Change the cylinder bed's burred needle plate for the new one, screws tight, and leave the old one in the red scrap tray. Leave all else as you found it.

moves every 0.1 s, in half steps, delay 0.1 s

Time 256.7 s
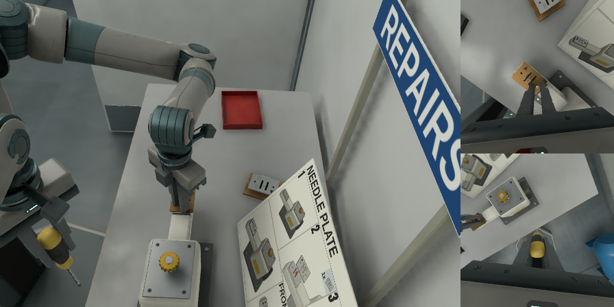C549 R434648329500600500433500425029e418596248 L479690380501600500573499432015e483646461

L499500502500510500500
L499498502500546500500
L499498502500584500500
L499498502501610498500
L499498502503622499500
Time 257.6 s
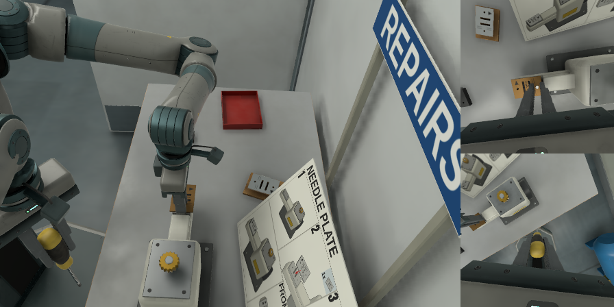C549 R434648329500600500433500425029e418597248 L480690380501600500486500401015e484642462

L497500501501624498500
L498498499501624498500
L497498501501624498500
L497498501502626501500
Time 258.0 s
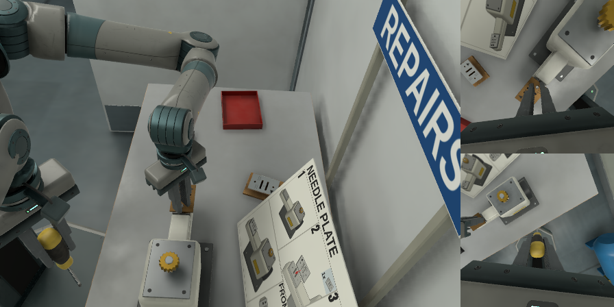C549 R434648329500600500433500425029e418596248 L480690380502600500429501430015e485639463

L499498502502626501500
L499498502503626499500
L500498500501624498500
L497498501501624498500
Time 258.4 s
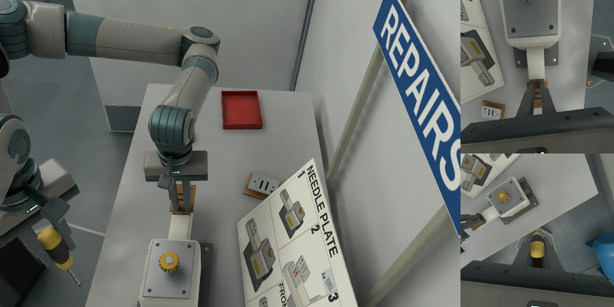C549 R434648329500600500433500425029e418596248 L479690380501600500400501507015e486635464

L497498501502610501500
L497498501502572501500
L499500502500534500500
L499500502
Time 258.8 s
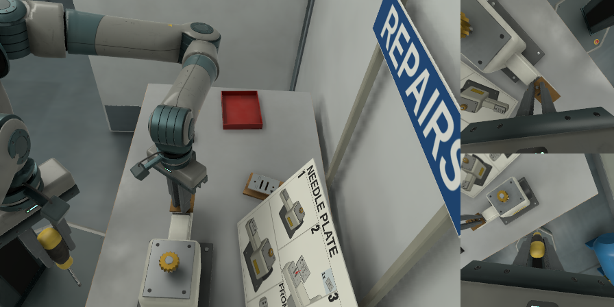C549 R434648329500600500433500425029e418596248 L479690380501600500424501565015e486633464

hold
hold
L497498501500500500494
hold
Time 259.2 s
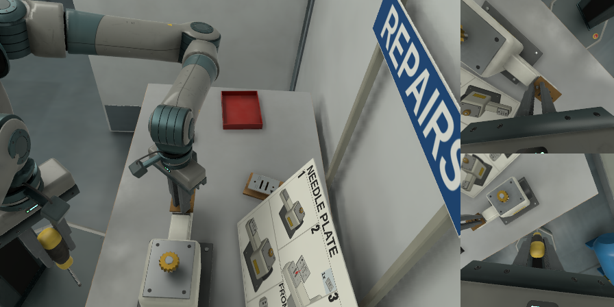C549 R434648329500600500433500425029e418596248 L479690380501600500427501569015e486633464

L497498501500500500496
L497498501500500500497
hold
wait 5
L497498501500484500500
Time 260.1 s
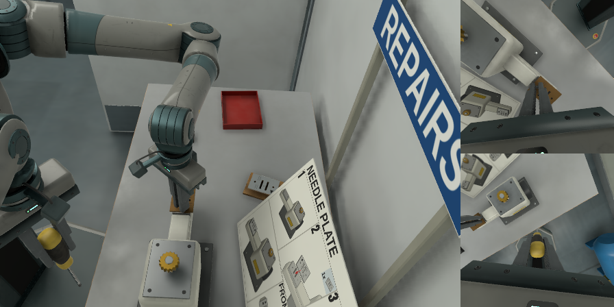C549 R434648329500600500433500425029e418596248 L479690380501600500427501569008e486633464

L497498501500446500500
L497498501498410499500
L499498502498388499500
L500498500497380501500
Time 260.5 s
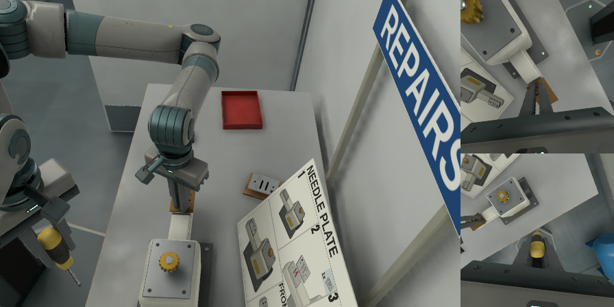C549 R434648329500600500433500425029e418596248 L479690380502600500408502540008e486634464

L500498500497376501500
L500498500497376501500
L500498500498376499500
L497498501498376499500
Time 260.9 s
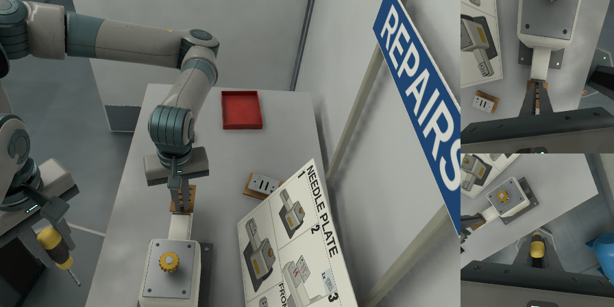C549 R434648329500600500433500425029e418596248 L479690380501600500405501469008e485638463

L497498501498376499500
L497498501497376501500
L497498501497376501500
L497498501497376501500
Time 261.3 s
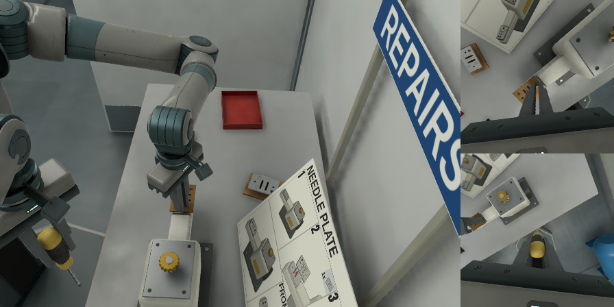C549 R434648329500600500433500425029e418597248 L480690380502600500451501413008e484641462

L497498501497376501500
L498498499497376501500
L498498499498376499500
L500498500498376499500
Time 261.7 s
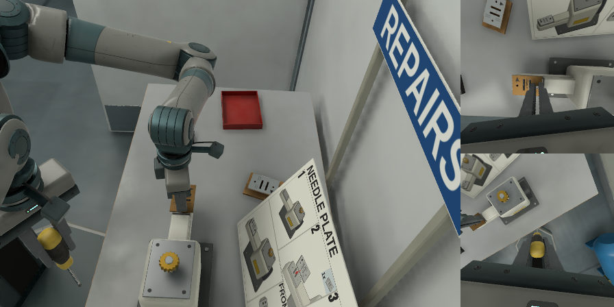C549 R434648329500600500433500425029e418596248 L480690380501600500514500401008e483646461

L500498500497392501500
L499498502497430501500
hold
L499498502500490500500
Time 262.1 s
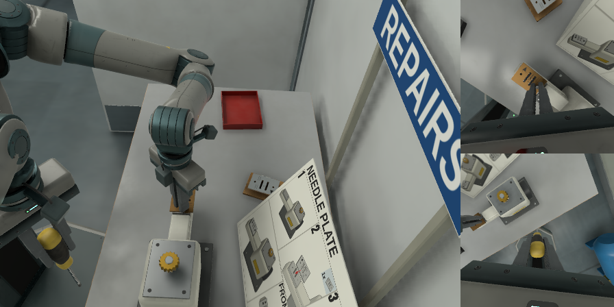C549 R434648329500600500433500425029e418596248 L480690380501600500571499430008e482650460

hold
hold
L497496501e503492502
L497494501e505484503
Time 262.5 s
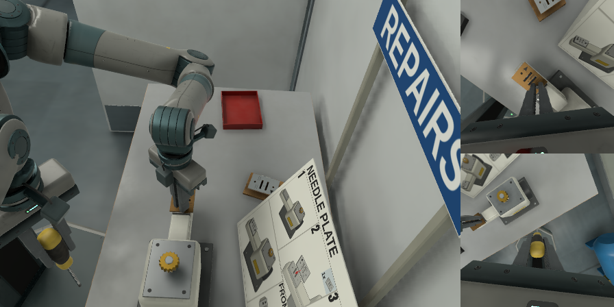C549 R434648329500600500433500425029e418597248 L480690380501600500573500432008e482650460

Le505484503
hold
hold
L497498501500500500507
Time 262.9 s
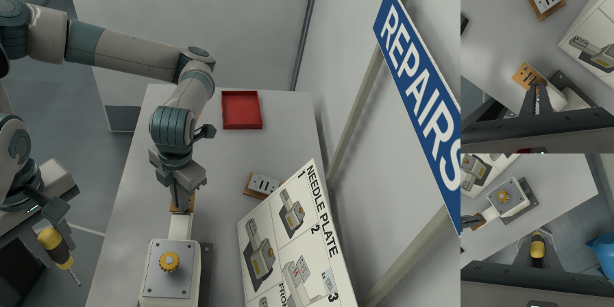C549 R435648329500600500433500425029e418596248 L479690380501600500573499432008e482648461

hold
hold
hold
hold
L499498502500512500500
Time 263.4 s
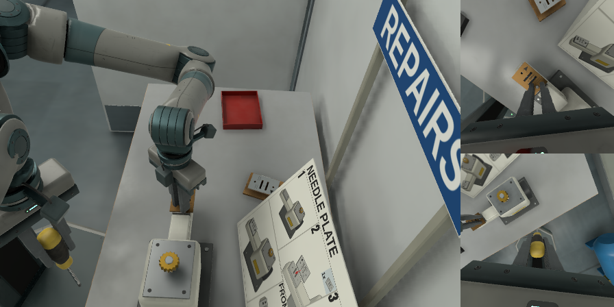C549 R434648329500600500433500425029e418596248 L479690380501600500573500432015e482648460

L499498502500550500500
L499498502500588500500
L499498502501614498500
L499498502503622499500
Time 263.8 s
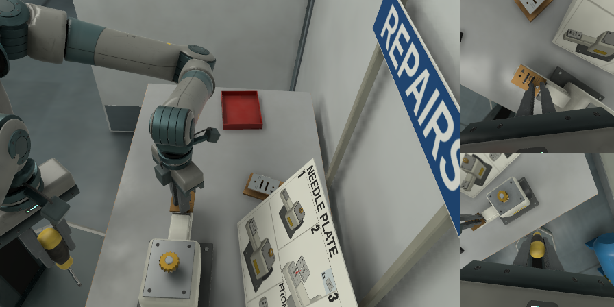C549 R434648329500600500433500425029e418596248 L480690380501600500554500416015e483647461

L497498501503624499500
L499498502503624499500
L499498502502624501500
L499498502502626501500
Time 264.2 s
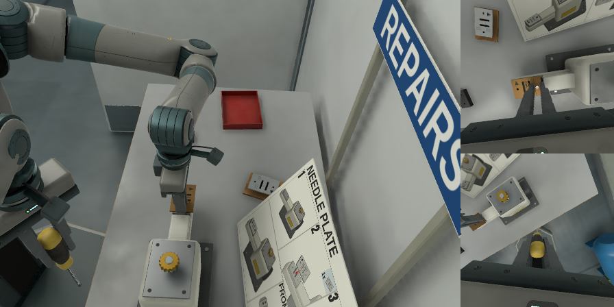C549 R434648329500600500433500425029e418596248 L480690380501600501484501401015e484643462

L499498502502626501500
L497500501502626501500
L498498499500624500500
L498498499501624498500
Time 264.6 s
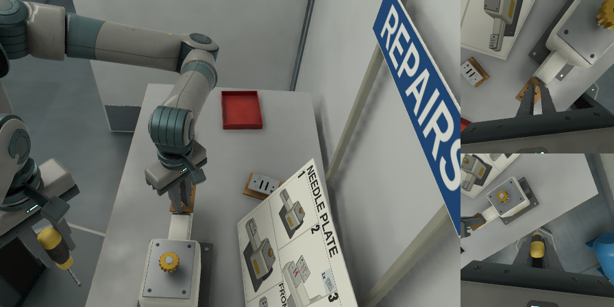C549 R434648329500600500433500425029e418596248 L480690380501600501427501431015e485640463

L497498501501626498500
L497498501501626498500
L499498502503626499500
L499498502502624501500
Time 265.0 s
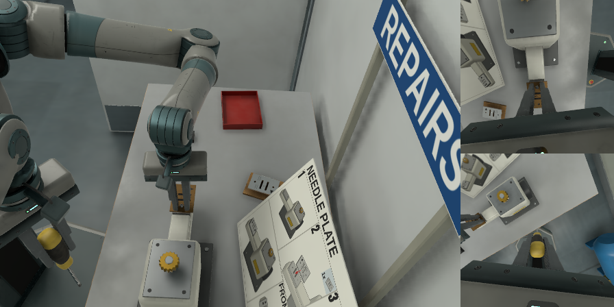C549 R434648329500600500433500425029e418596248 L479690380502600500400502509015e485636463

L499498502502606501500
L499498502500568500500
hold
hold
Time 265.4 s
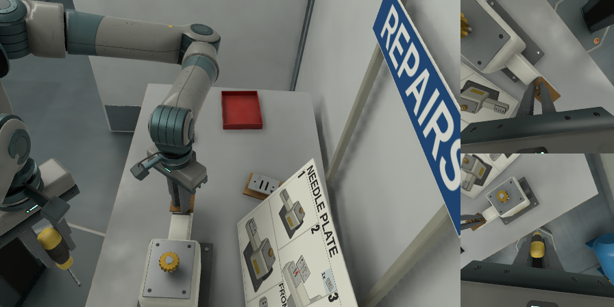C549 R434648329500600500433500425029e418596248 L479690380502600500425501566015e486634464

hold
hold
L497498501500500500494
hold
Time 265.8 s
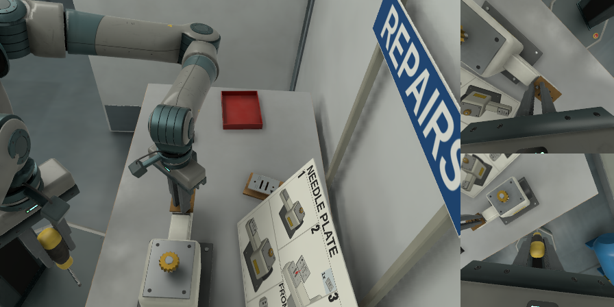C549 R434648329500600500433500425029e418596248 L479690380502600500427501569015e486634464

L498498499500500500497
hold
hold
hold
hold
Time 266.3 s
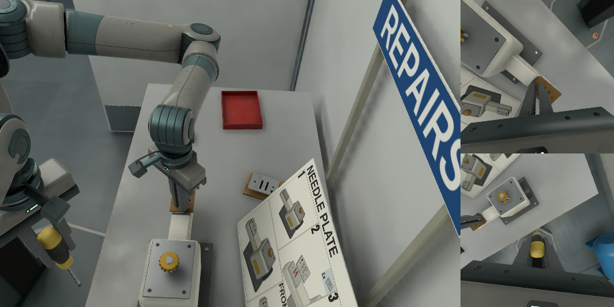C549 R434648329500600500433500425029e418596248 L479690380502600500427501569008e486634464

L497498501
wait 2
L497498501500480500500
L497498501498442499500
L497498501498406499500
L497498501498386499500
